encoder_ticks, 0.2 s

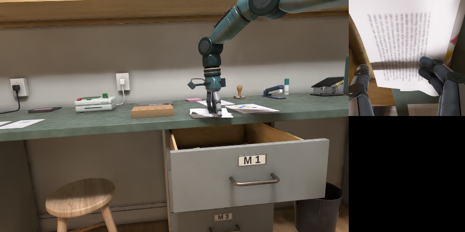R joints -33 -2 69 53 -1 60 36, 534 325 201, -3 -4 -100, 100 -1 -3, 73, tips 0 -64 122, 10 24 123, -10 23 123. Torso joints 657. Camera -228 532 336, 98 -8 -18, -9 -99 -5
1671,2026,2831,2652,2039,2735,2456,73,0,-64,122,10,24,123,-10,23,123,657

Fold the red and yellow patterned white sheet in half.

1669,2021,2803,2720,2023,2675,2470,73,0,-64,122,10,23,123,-10,23,123,657
